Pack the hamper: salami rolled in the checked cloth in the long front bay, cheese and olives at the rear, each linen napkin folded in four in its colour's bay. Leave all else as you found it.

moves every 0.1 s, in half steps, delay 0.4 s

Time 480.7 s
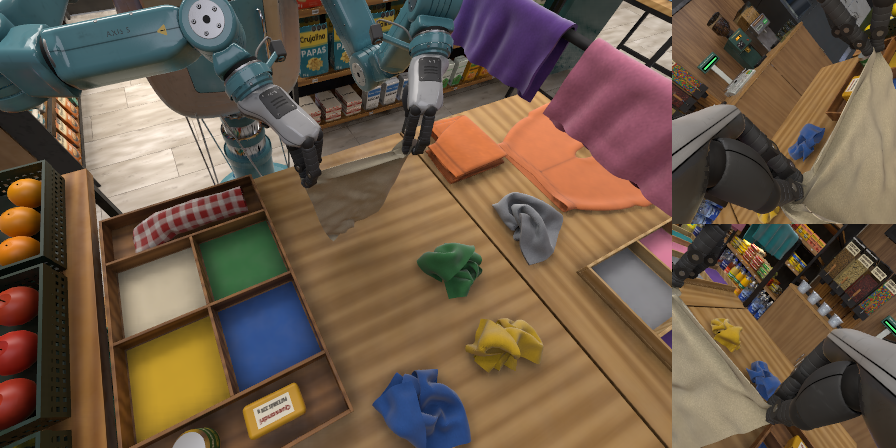C557 R492593327518597482568474432000t512540625i517549625m504549625e394561343 L535595347499597477508523597000t514461625i520452625m504451626e528605427

R489500497 L491512496506530499500
R491500496 L491512496505530497500
R491500496 L492514497505530497500
R494500497 L492512497504526500500
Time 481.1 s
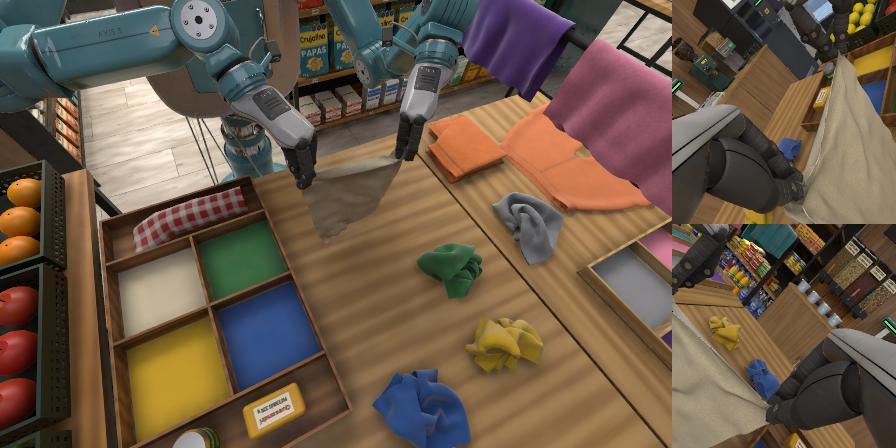C557 R491593326518597482568474432000t512540625i517549625m504549625e392561342 L532598346496598482529518594000t513461625i520452625m504451626e529602426

R495498498498502501500 L495508498504518500500
L497504499502510499500
R499500498500500500500
hold
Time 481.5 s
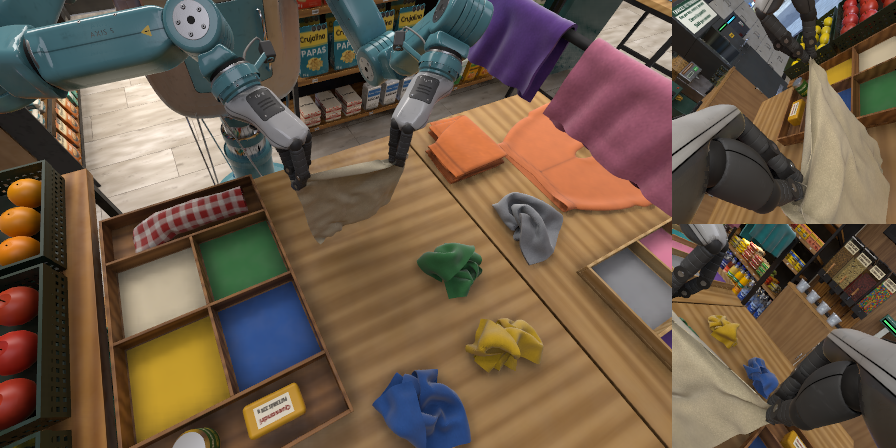C557 R489593325518597482568474432000t512540625i517549625m504549625e390561342 L530600345493599487549514586000t513461625i520452625m504451626e531599424

hold
hold
hold
hold
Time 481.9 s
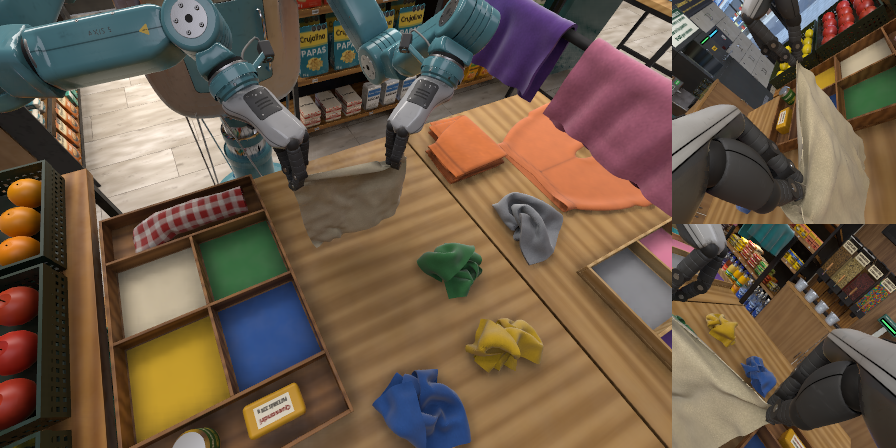C557 R488592325518597481568474431000t512540625i517549625m504549625e390561342 L529601345493599489554514583000t513461625i520452625m504451626e531598423

hold
hold
hold
hold
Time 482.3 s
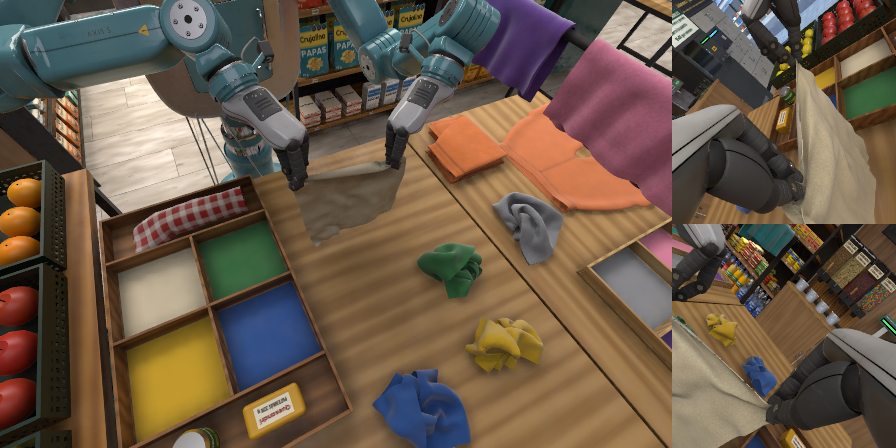C557 R488592325518597482568474431000t512540625i517549625m504549625e390561342 L529601345493599489554514583000t513461625i520452625m504451626e531598423

hold
hold
hold
hold
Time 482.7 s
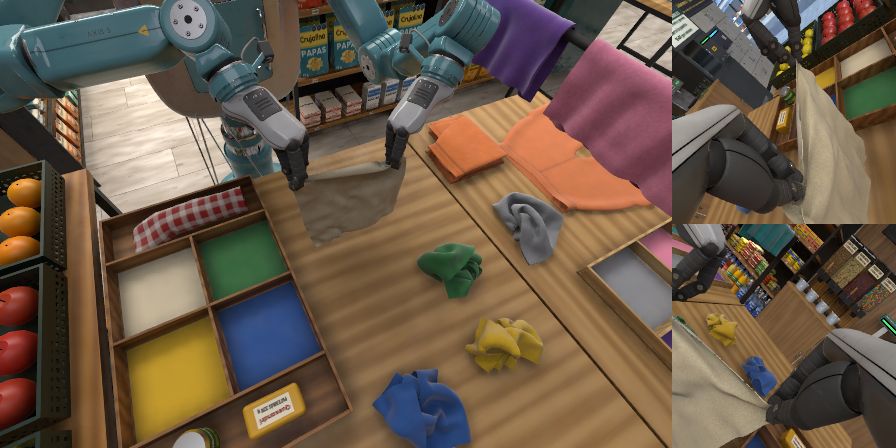C557 R488592325518597482568474431000t512540625i517549625m504549625e390561342 L529601345493599489554514583000t513461625i520452625m504451626e531598423

hold
hold
hold
hold
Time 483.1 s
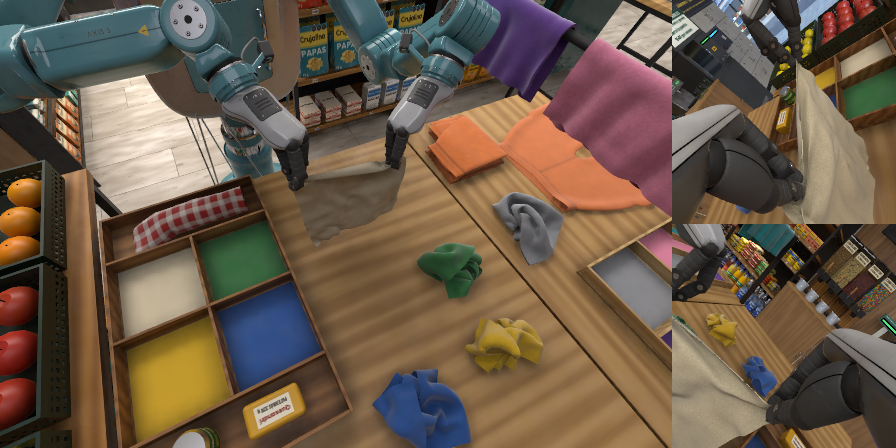C557 R488592325518597482568474431000t512540625i517549625m504549625e390561342 L529601345493599489554514583000t513461625i520452625m504451626e531598423

hold
R498502501 L500504500
R498506505 L498510501
R497512511 L497518504
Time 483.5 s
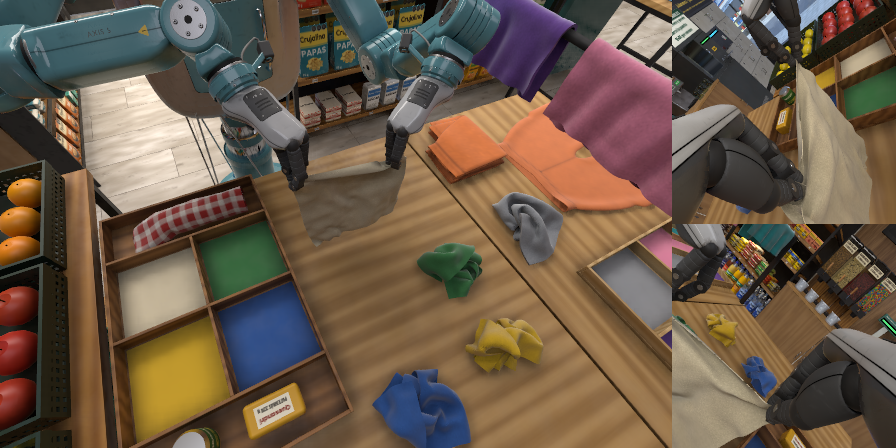C557 R488592325518597482568474431000t512540625i517549625m504549625e390561342 L529601345493599489554514583000t513461625i520452625m504451626e531598423

R493518517 L494528505
R491524521 L491534509
R489526522 L490536512
R490526523 L490532512e486526516
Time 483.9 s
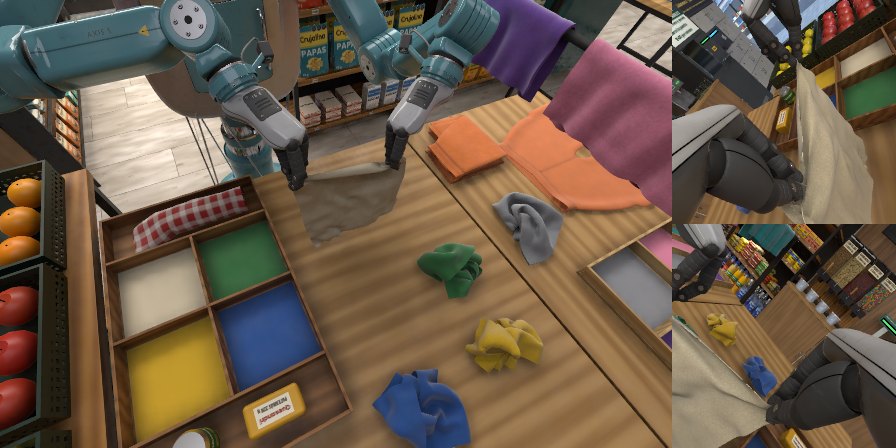C557 R488593326518597481568474431000t512540625i517549625m504549625e390562342 L529602345493599489554514583000t513461625i520452625m504451626e531599424

R491526525 L490532514
R491526525501498502500e494508501 L490530514
R490524523e494506501 L490528516
R490524523503498501500e494510501 L490528519
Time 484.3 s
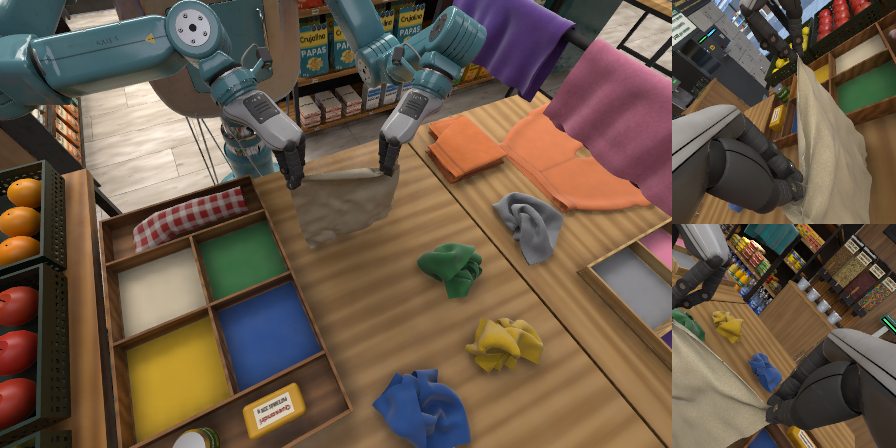C557 R486598330518597481568474431000t512540625i517549625m504549625e388565342 L527609347493599489554513583000t513461625i520452625m504451626e528604427

R488524524504498503500 L489528522
R488524524 L490526523
R488522524501498502500 L489524526
R489524526504498503500 L490524528
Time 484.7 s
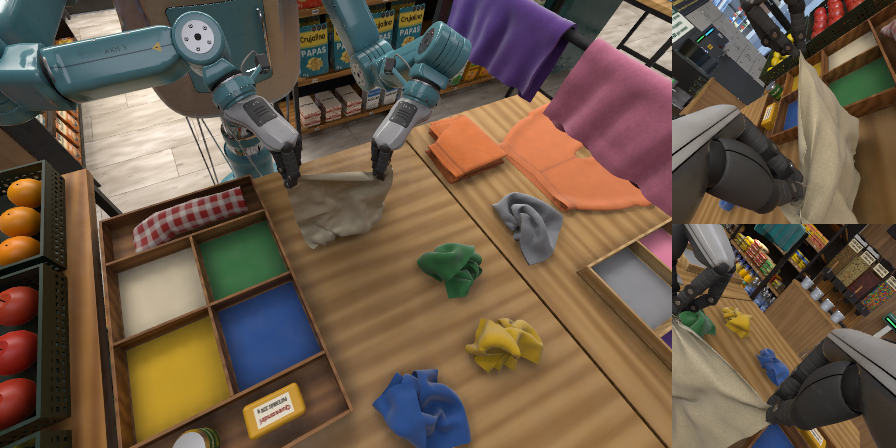C557 R484604335518597482569475432000t512540625i517549625m504549625e387568342 L525615351493599488554514583000t513461624i520452625m504451626e526609432

R490522523 L489524526
R490524523501498502500 L489524526
R488524524501498502500 L491524525
R488524524503496501500 L491524525
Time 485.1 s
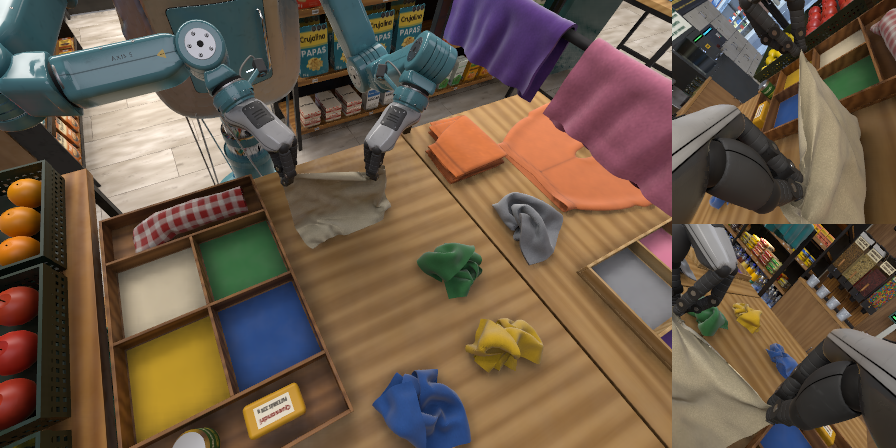C557 R481609341516597484570477433000t512540625i517549625m504549625e386571343 L522620356493599488554514583000t513461624i520452625m504451626e525614438

R488524524504496503500 L491524525
R488524524 L490526523
R490524523501498502500e496508502 L490526523
R490526523502496504500 L488526524
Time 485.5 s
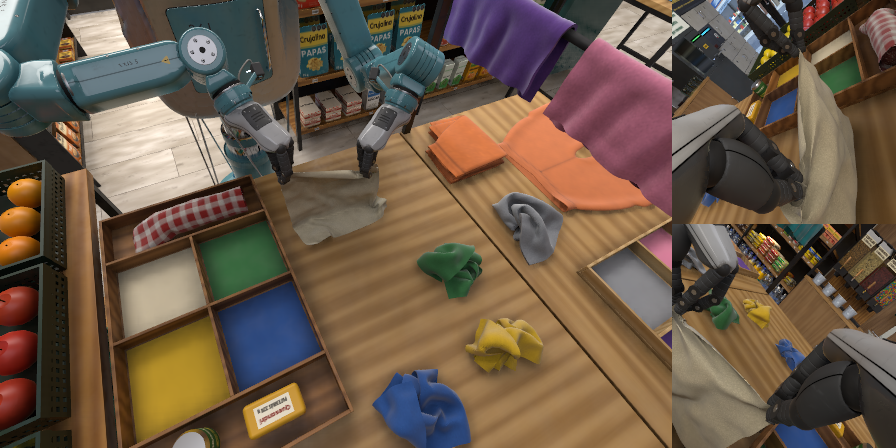C557 R479614346516598485571479433000t512540625i517549625m504549625e384574344 L520626361493599488554514583000t513461624i520452625m504451626e523618445

R489524522502496504500 L488524524
R489524522501496502500 L490524523
R490518519 L492520520
R494514514501498502500 L494514514
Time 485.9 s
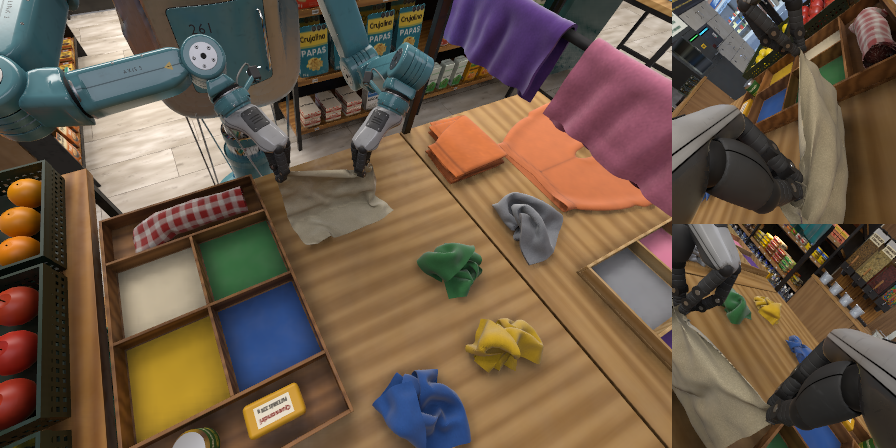C557 R477619351514598487573481435000t512540625i517549625m504549625e384576344 L518631367493599488554514583000t513461624i520452625m504451626e520621451

R497508506 L497506508
L501502502
hold
hold
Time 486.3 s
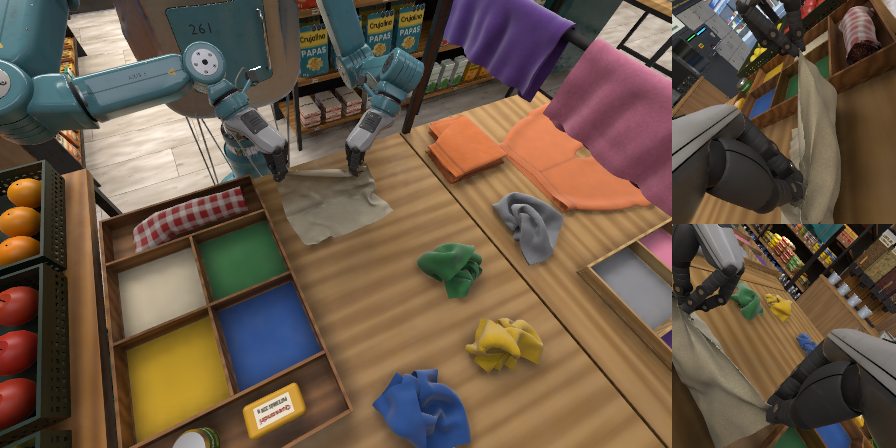C557 R475623355514598488575482436000t512540625i517549625m504549625e383579345 L516635371493599488554514583000t513461624i520452625m504451626e519623456

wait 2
L500502500
R501506497 L500504500e492504497
R503512494 L502508499500498500500
R506520490503500501500 L504512498
R509524486503502501500 L504516498500498500500
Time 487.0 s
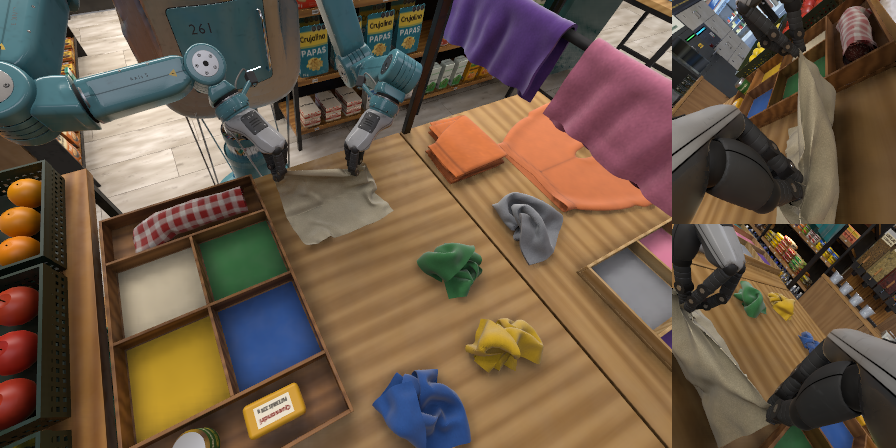C557 R474624356513598488575483436000t512540625i517549625m504549625e383579345 L515636372493599489554513583000t513461624i520452625m504451626e518623457

R511524483 L504518498500498500500
R510522481501502502500 L504516495500496500500
R512518480 L506514495
R513516477503502501500e512496501 L506512495500498500500
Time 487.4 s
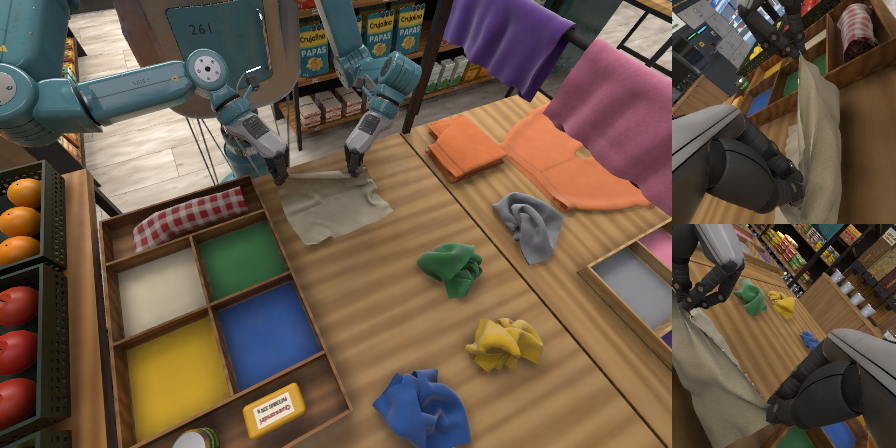C557 R475628355513599490575484436000t512540625i517549625m504549625e383581346 L516638371493599488553514583000t513461624i520452625m504451626e517624457

R516514474503504501500 L508510494502496499500
R516514474502504504500 L509510491504496498500
R516514474 L510510488
R516514474501502502500 L511510487502498499500
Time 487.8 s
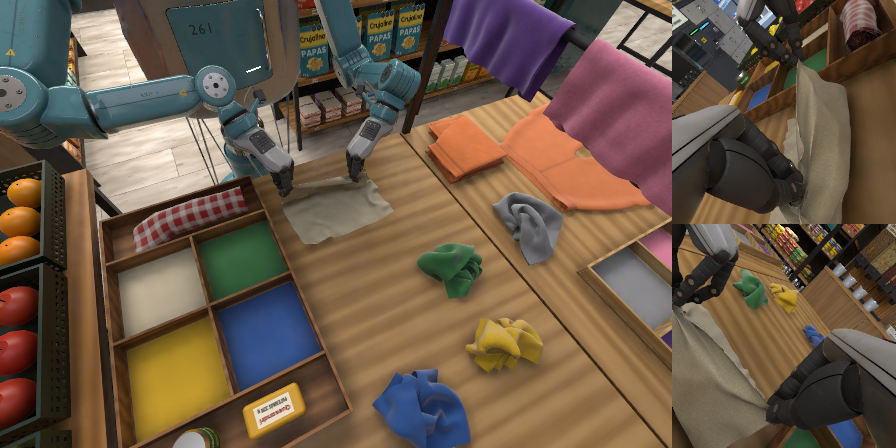C557 R478632351511599490574485435000t512540625i517549625m504549625e385582346 L517641371493599488551514585000t513461624i520452625m504451626e516624457

R513516477503504501500 L511508490503496496500
R514518479 L509508491503496496500
R514520479501502502500 L509510491502496499500
R514522479501502502500 L509512491502498499500
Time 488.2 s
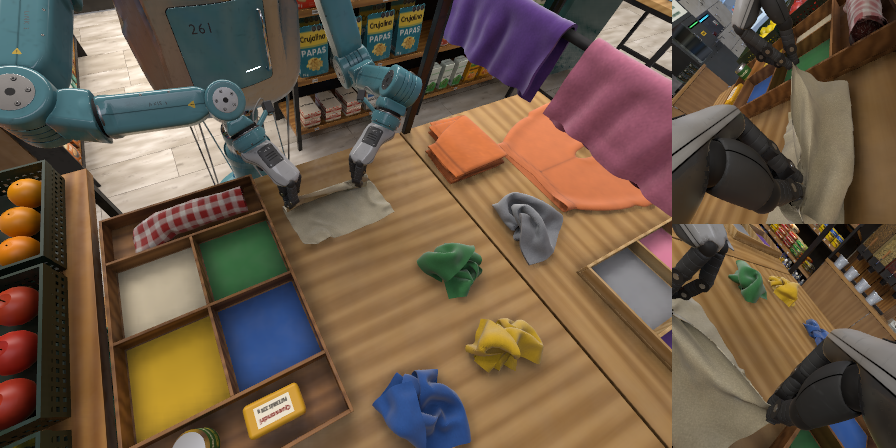C557 R481635346509599491573487433000t512540625i517549625m504549625e387582347 L518643369494599490550512586000t513461624i520452625m504451626e517623456

R515524481501502502500 L509512491504498498500
R513524482501502502500 L509512491
R512524485504504503500 L507512492502498499500
R510524486 L506514495502496499500
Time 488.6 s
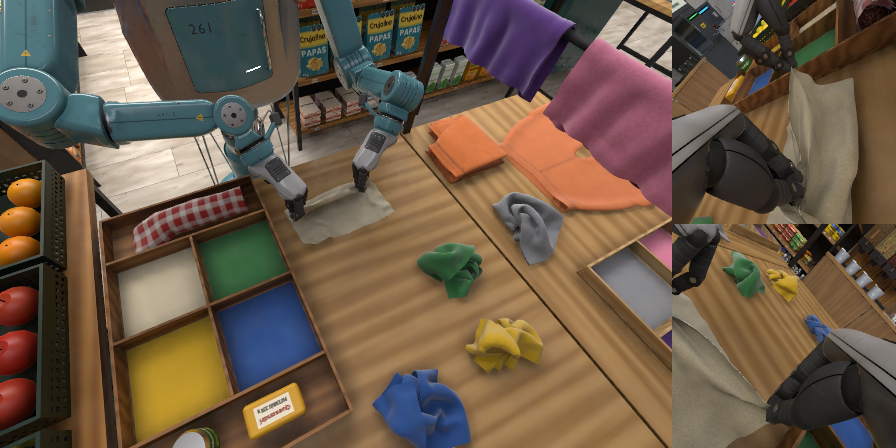C557 R484639340508599493572489431000t512540625i517549625m504549625e391583348 L521646366495600492547510588000t513461624i520452625m504451626e517623454

R510524486502502504500 L506514495502496499500
R510528488502504504500e521502505 L506514495501496497500
R510530488504504503500 L506514495501496497500
R511528490504502503500 L506514495502496499500
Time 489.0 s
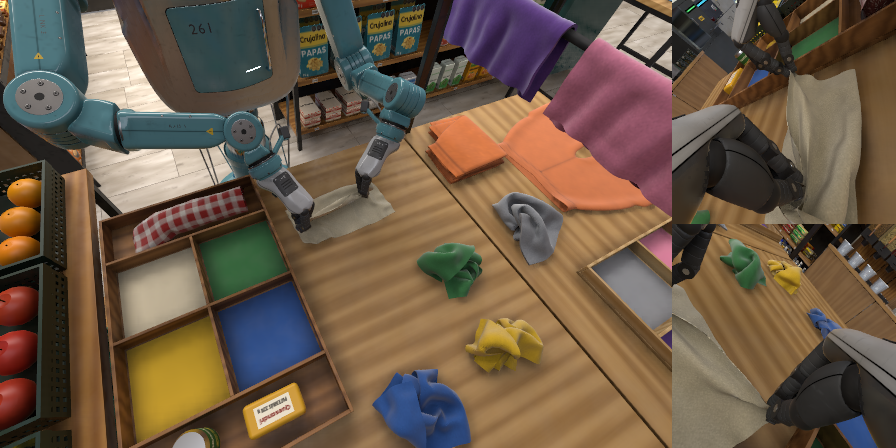C557 R487644337506600494571492430000t512540625i517549625m504549625e394585349 L522648365496600493546508588000t513461624i520452625m504451626e517622452

R507522492502502504500 L504512495
R504516495501502502500 L504510498502498499500
R501510497
hold
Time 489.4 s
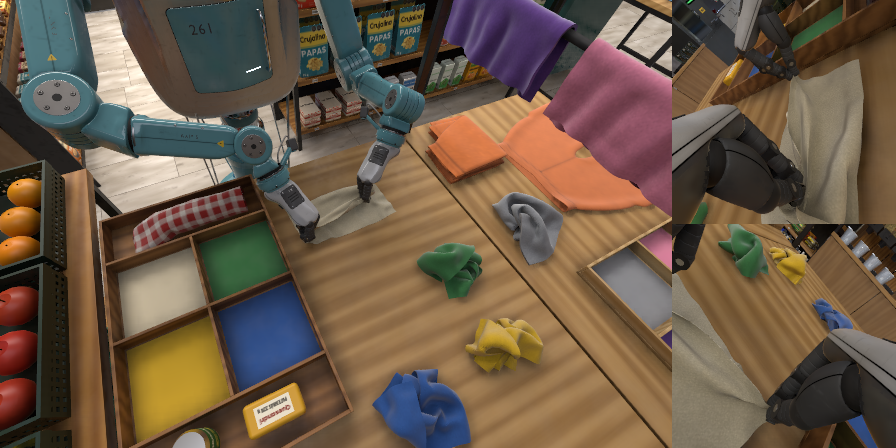C557 R489651334504600497569495428000t512540625i517549625m504549625e399586351 L524651363497600494543506590000t513461624i520452625m504451626e517623451

hold
L500500500
hold
hold
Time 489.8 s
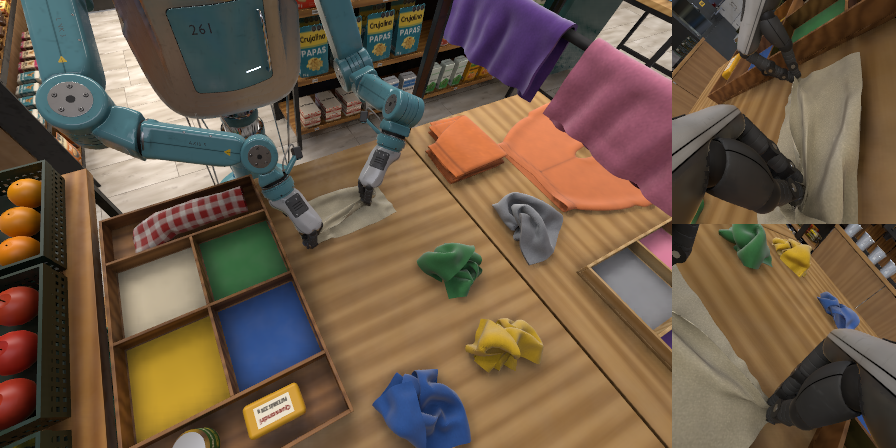C557 R490654333503600498568497427000t512540625i517549625m504549625e401587352 L524653363498600495542505590000t513461624i520452625m504451626e517623451

Rt504519493i502488495m500497498 Lt503483494i500511496m501504497
Rt504503498i503500500m500508500 Lt503497498i501497500m500492499
Rt503486499i503517501m500516500 Lt502513500i500481501m500485500
Rt502480499i502524501m500519500 Lt501519500i499479501m500481500
Rt501480499i502521500m500515500 Lt500519501i499479500m501484500
Rt500490500i501511499m500510500 Lt500509500i499489499m500490500
Li499496499m500495500
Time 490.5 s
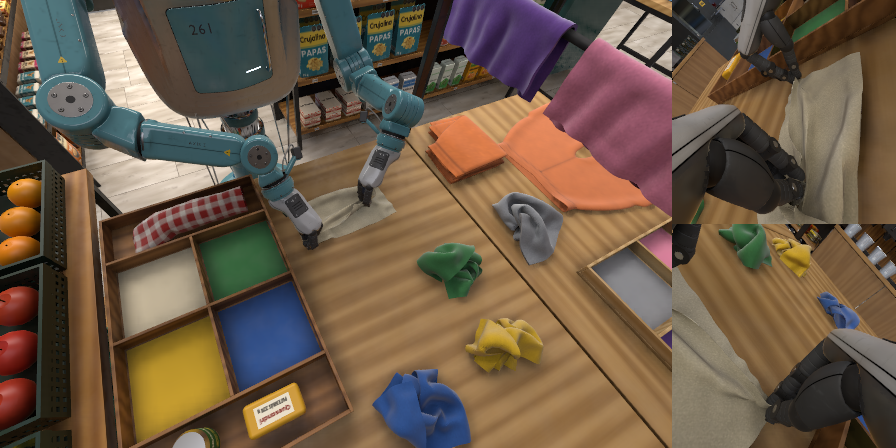C557 R490654333503600497568496427002t514538625i520553626m504556625e401587352 L524653363498600495542505590002t515462624i522446626m504444625e517623451

hold
hold
hold
hold
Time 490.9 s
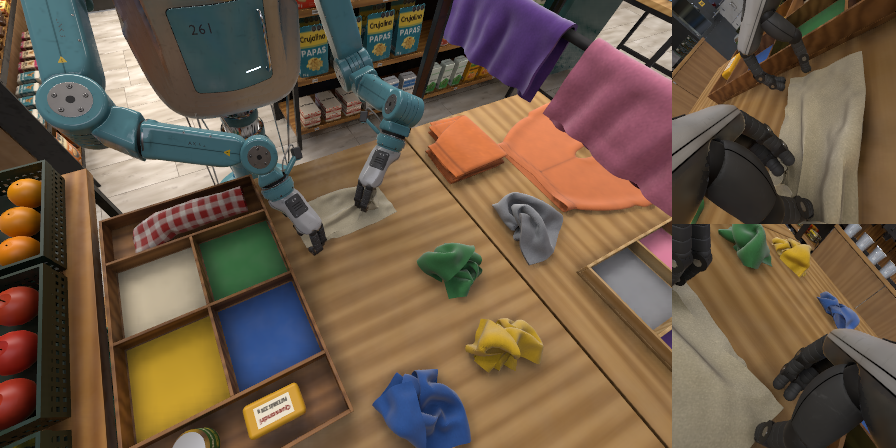C557 R490654333503600497568496427038t515520624i521573625m504572625e401587352 L524653363498600495542505590037t515479624i521427625m504427625e517623451

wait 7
R500488500 L500490500
R500472500500496500500 L500480500
R500458500500494500500 L500468500
R500452500500492500500 L500462500
R500450500501486502500 L500458500
R501454502501480502500 L501458502
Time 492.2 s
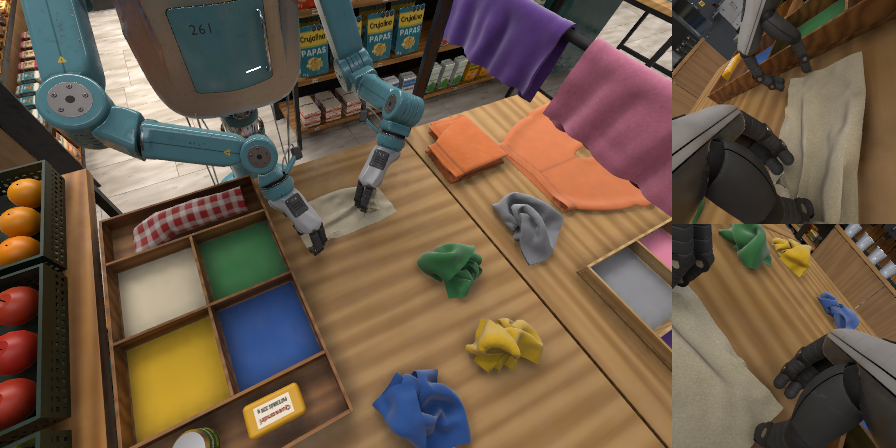C557 R490653333503600498568496427038t515520625i521573625m504573625e401587352 L524652363498600495542505590038t515480624i521427625m504427625e517623451

R502456508501476502500e490464485 L503460501e503494489
R505458513501470502500 L504460503498496501500
R505462518501468502500 L504462507498494501500
R507464521504468503500 L508462511498494501500
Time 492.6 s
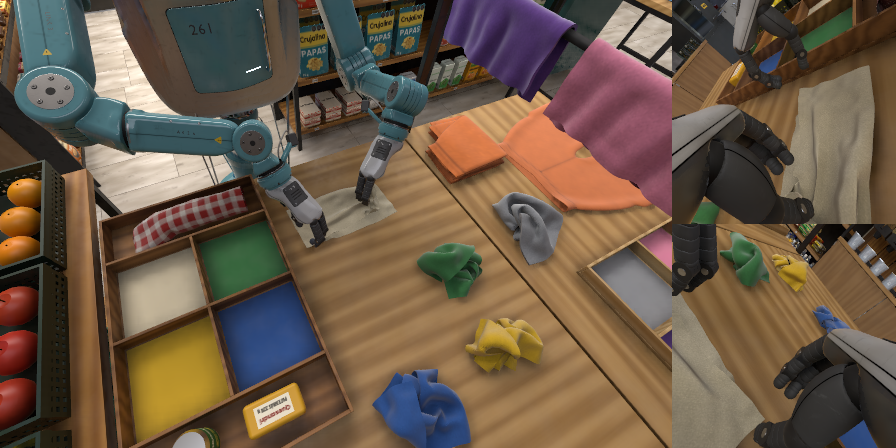C557 R490642333502600498575497434038t515520625i521574625m504573625e398581348 L524643363498600495542505590038t515480624i521427625m504427625e519621449

R510466528504468503500 L513462516496494502500
R509470531501468502500 L515464519496492502500
R509478529501474502500 L514472518498494501500
R506486520501482502500 L511480512500496500500
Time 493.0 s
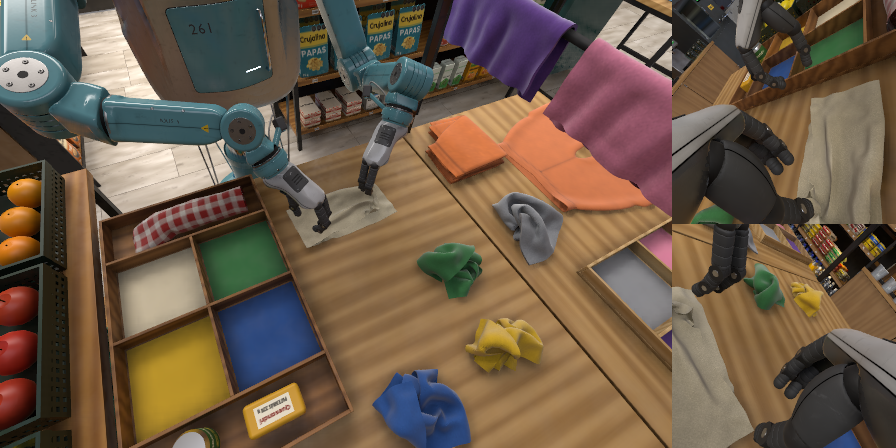C557 R491633337501600499587498451038t515520625i521574625m504573625e396574345 L525635364498600494540506592038t515480624i521427625m504427625e520620448

R505494509500490500500 L505490506
R502498504
hold
hold
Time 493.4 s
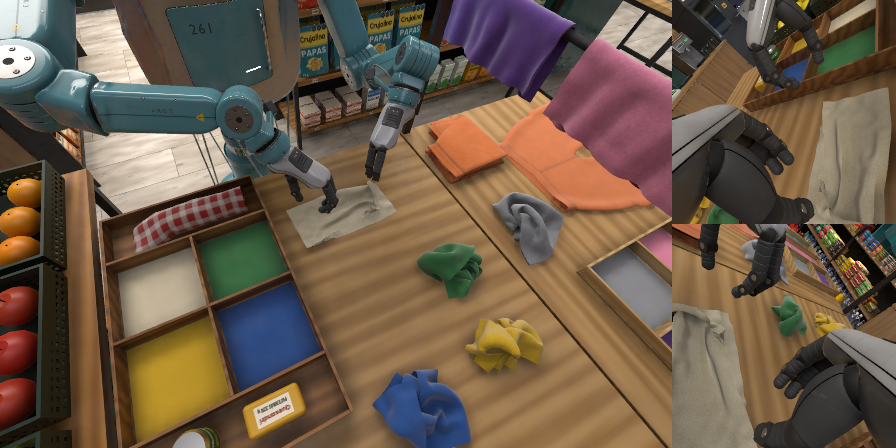C557 R493628343500600500596500471038t515520625i521574625m504573625e397571345 L528628368497600492535509593038t515480624i521427625m504427625e522620450

R497508499t500498500i500502500m500503500 L491506496500496500500t500496500i500502500m500503500
R494516501503504501500t500494500i500506500m500506500 L481512490502492499500t500494500i500504500m500505500
R490526503 L468520483504486500500m500505500
R490532503500506500500e494512501 L463526481504482500500t500496500i500504500m500505500
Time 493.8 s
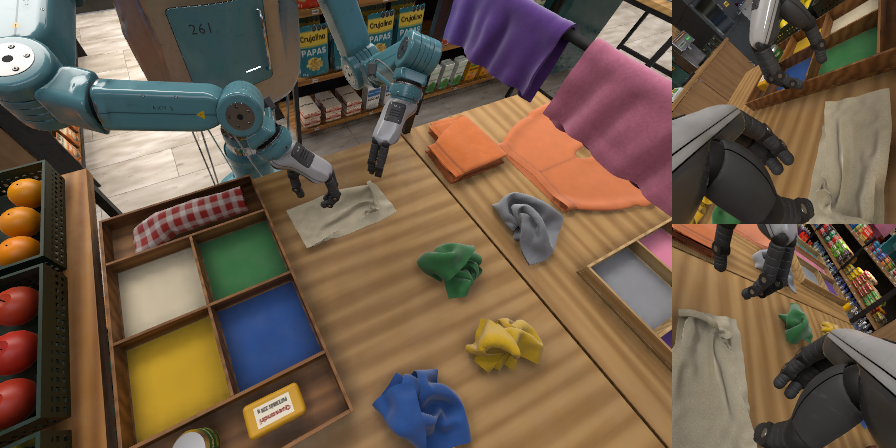C557 R493627344500600500596500474038t515520625i521574625m504573625e397570345 L528627368497600492535508593038t515480624i521427625m504427625e523620450

R488538504500506500500e495514503 L463528481504482500500t500496500i500504500m500505500
R491536505500506500500 L467530481504482498500t500496500i500504500m500505500e476508497
R493536504500506500500 L473534483504482498500t500496500i500504500m500505500e488506504
R495538503500506500500 L477536487506482499500t500496500i500504500m500505500e486506503
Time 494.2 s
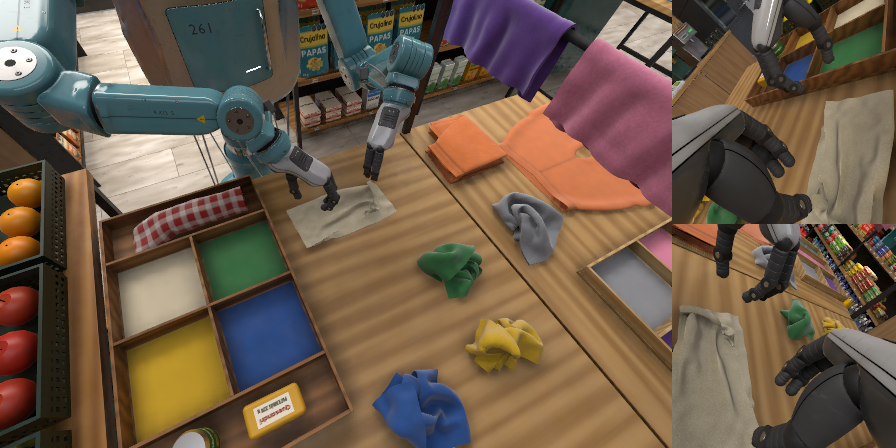C557 R492630344500600501596500472048t515516625i521578625m504578625e396572345 L525630366498600494529507595029t515475624i521430625m504431625e520621449

R498538501 L483536489504482500500t500496500i500504500m500505500e482506500
R498536501500502500500 L488538490504486498500t500496500i500504500m500505500e492504506
R497536499 L492540493502492499500t500496500i500504500m500505500e506502512
R500536500 L495542496t499496500i500504500m500505500e506502512
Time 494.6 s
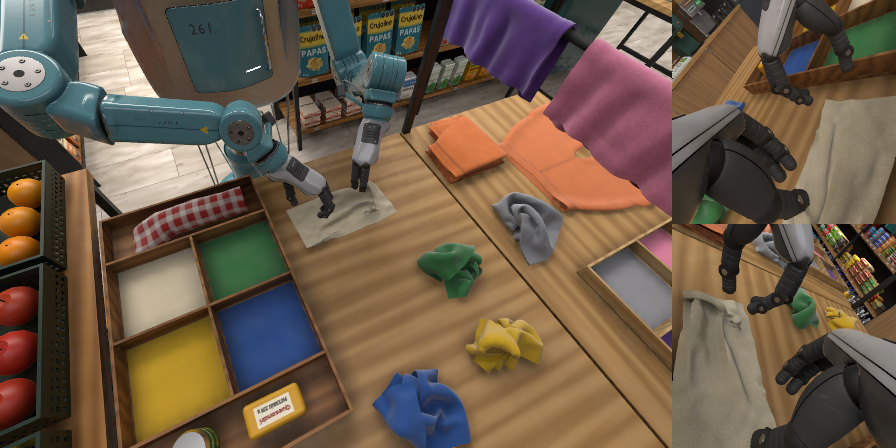C557 R490638345500600501595500467050t515514625i521579625m504579625e395576346 L518636362499600497516503599019t516470624i521435625m504437625e514623449

R500538500 L497544495t499496500i500505500m500505500
R500536500 L498544496t500496500i500505500m500505500
R500530500 L499538498t500495500i500505500
R500522500 L499528498t500495500i500505500
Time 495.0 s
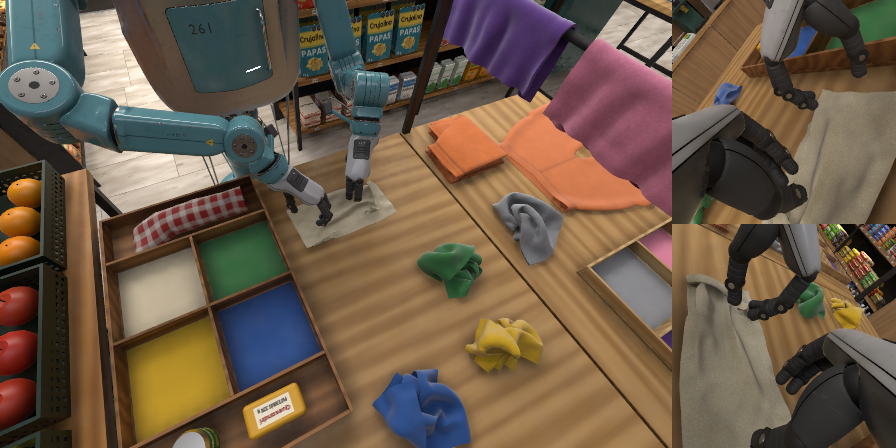C557 R489647345500600501594501466050t515514625i521579625m504579625e396581348 L515646360500600500505500600008t516465624i521440625m504444626e513624451

R500512500 L499516498t500498499i500502499m500502499
Lt501492497i500506498m500505498
Lt502486494i500510496m501507497
Lt502482493i499512495m501507497
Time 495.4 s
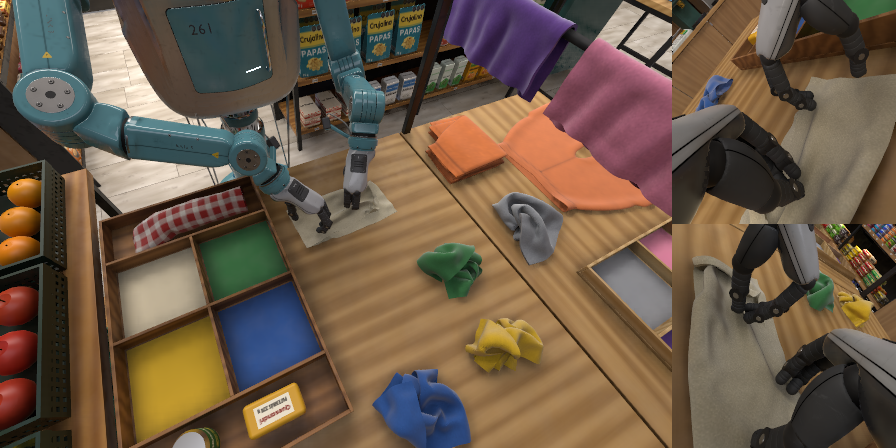C557 R489654345500600501594501466050t515514625i521579625m504579625e397585350 L514654359500600500506500600000t515460625i521446626m504449626e512625452

hold
hold
hold
hold
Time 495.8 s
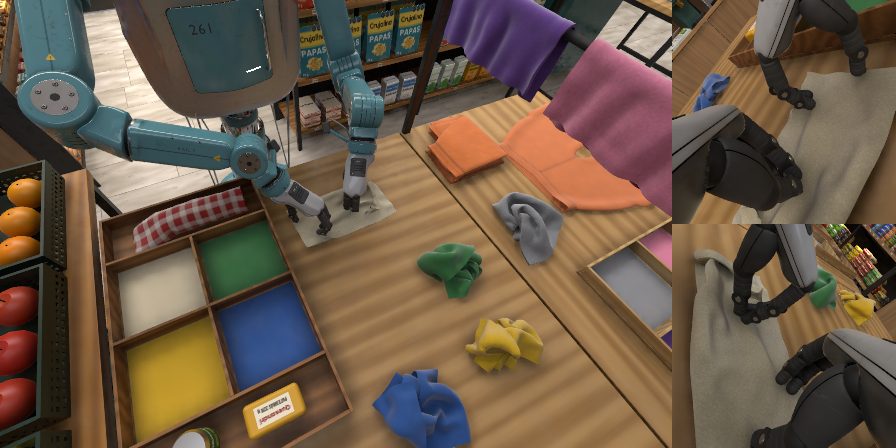C557 R489655345500600501594501466050t515514625i521579625m504579625e397585350 L514656359500600500506500600000t515457623i522449625m504453624e512625453

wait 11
R500502500
R500504500
hold
R500504500
hold
R500502500
R500502500
